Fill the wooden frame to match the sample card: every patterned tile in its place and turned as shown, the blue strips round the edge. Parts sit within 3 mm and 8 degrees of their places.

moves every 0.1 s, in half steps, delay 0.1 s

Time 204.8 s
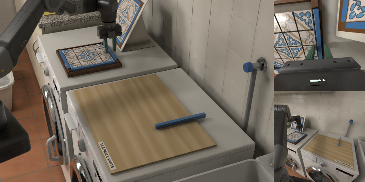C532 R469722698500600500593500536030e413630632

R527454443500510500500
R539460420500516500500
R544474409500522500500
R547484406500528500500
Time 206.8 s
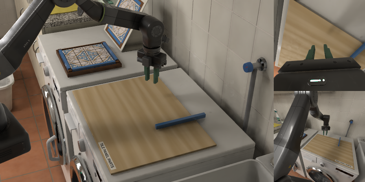C532 R518711603500600500579500439030e439607583

R545498405498532499500
R547500406499532498500
R547502407500530500500
R544504409500530500500
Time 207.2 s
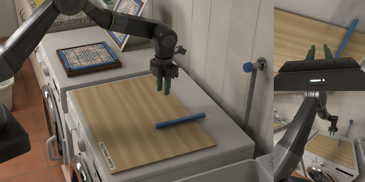C532 R529711582500600500562500422030e446610573

R541508412500530500500
R535512425499526498500
R529516440499522498500
R517516463500514500500
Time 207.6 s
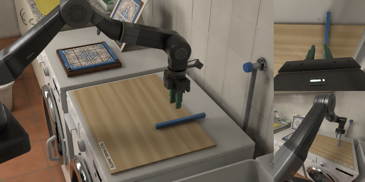C532 R538713563500600500543500410030e453617563

R505516483500508500500
R500508494
hold
R498498501
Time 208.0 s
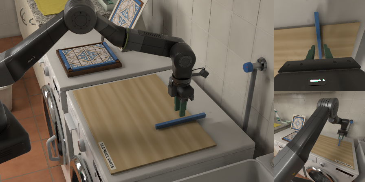C532 R541717558500600500536500407030e456620561

hold
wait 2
R497498503
R495498503
R495498503
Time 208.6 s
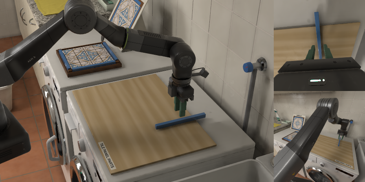C532 R541717558500600500536500407030e456620561

hold
hold
hold
R498508499500502500500
R500520500
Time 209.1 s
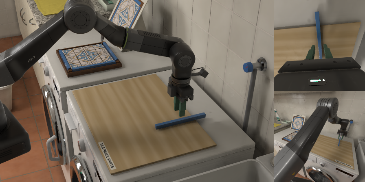C532 R541717559500600500536500407030e456620561

R500528500
R498528499
R496522499
R498516501500500500470
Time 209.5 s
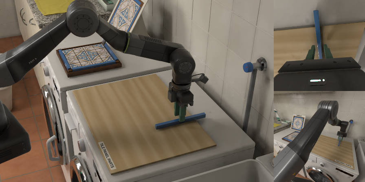C532 R541723558500600500535500407030e458623561

R498508501
R498502501
hold
hold
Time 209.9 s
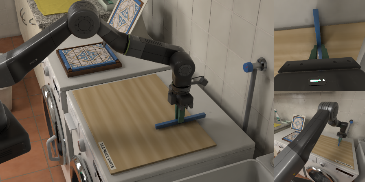C532 R541725559500600500536500407014e458624561

hold
R498484499
R495466503
R484450520
R466444542
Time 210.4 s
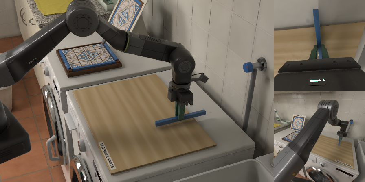C532 R541721559500600500535500406014e457622561

R452450563
R443466579
R439480586
R438486588
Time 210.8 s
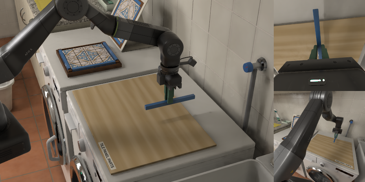C532 R530712574500600500536500407014e449611567

R436492587
R436496587
R436496587
R436496587
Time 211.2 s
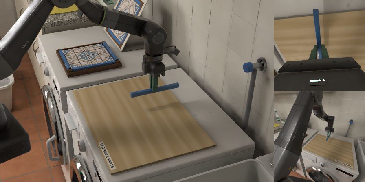C532 R516711593500600500535500406014e440604577

R437498585
R437498585
R438498588
R438498588
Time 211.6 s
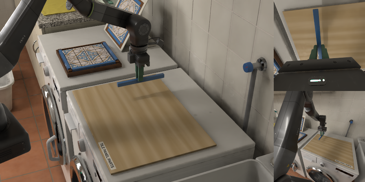C532 R502711613500600500535500406014e431600586

R437496585
R437496585
R437498585
R439500586
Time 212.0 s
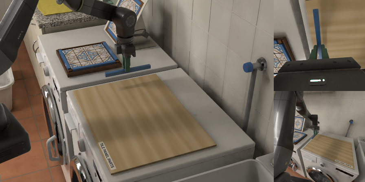C532 R489711632500600500535500406014e423599595

R439498586
R437498585
R437498585
R439498586
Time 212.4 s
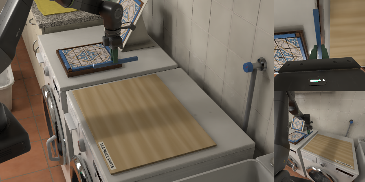C532 R475711652500600500535500406014e415600604

R439498586
R439498586
R437498584
R437498584
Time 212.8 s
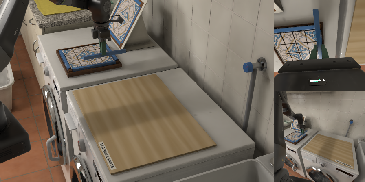C532 R461711671500600500535500406014e408603613

R439498584
R439498586
R439498584
R439500584
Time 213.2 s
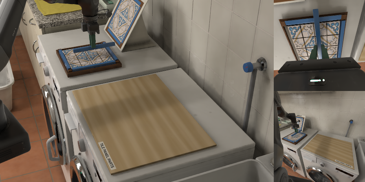C532 R447711691500600500535500407014e400608623

R440504582
R440508580
R450512569
R461514553
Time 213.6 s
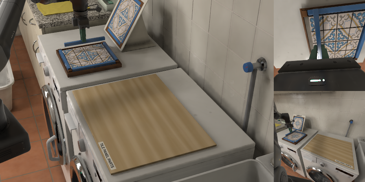C532 R434713709500600500535500407014e393618633

R476514532
R487514515
hold
R499500498
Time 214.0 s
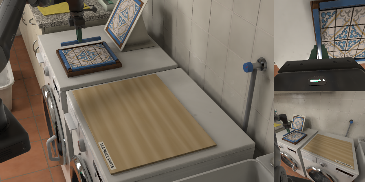C532 R429717716500600500536500407014e391625638

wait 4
R501496496
R504496495
hold
hold
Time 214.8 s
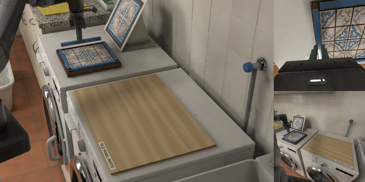C532 R430716716500600500536500407014e391625638

hold
R499506498
R499516498
R499522498
R499522498
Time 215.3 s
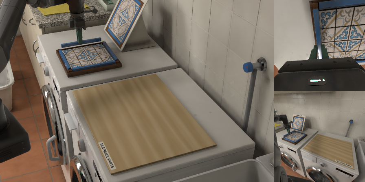C532 R430718715500600500536500407014e391626638

R499518498
R501510498
R501504498
hold
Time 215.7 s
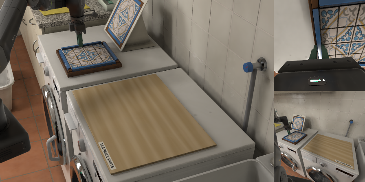C532 R430723716500600500536500407014e391628639

hold
R499500498500500500516
hold
hold
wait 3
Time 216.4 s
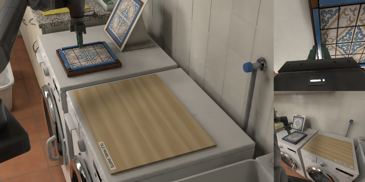C532 R430723716500600500536500407030e391628639

R501496496
hold
hold
hold
R499486498
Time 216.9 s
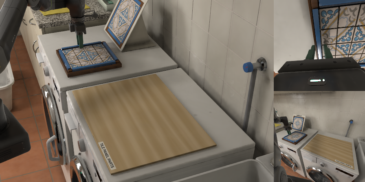C532 R430723715500600500536500407030e391628639

R499470498
R499446496
R500426492500500500540
R505410485500500500540
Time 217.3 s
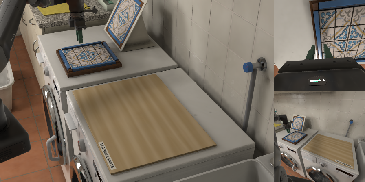C532 R430715715500600500536500407030e391625638

R507408475500500500540
R512416460500500500540
R517432444500500500540
R524458428500500500540
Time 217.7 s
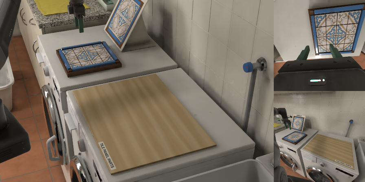C532 R432696709500600500536500407070e390614631

R528482421
R524494428
R520496441
R513498458
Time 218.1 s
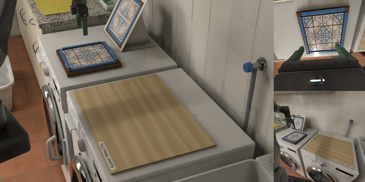C532 R438693693500600500536500407110e392602620

R508498473
R502498486
hold
hold
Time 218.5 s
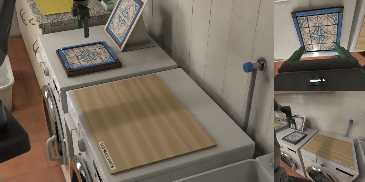C532 R439693689500600500536500407110e393598616

hold
hold
hold
hold
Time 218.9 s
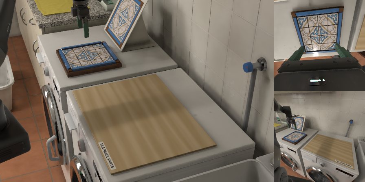C532 R439693689500600500536500407110e393599616

hold
hold
hold
hold
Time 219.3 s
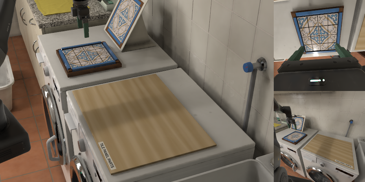C532 R439693689500600500536500407110e393599616

done
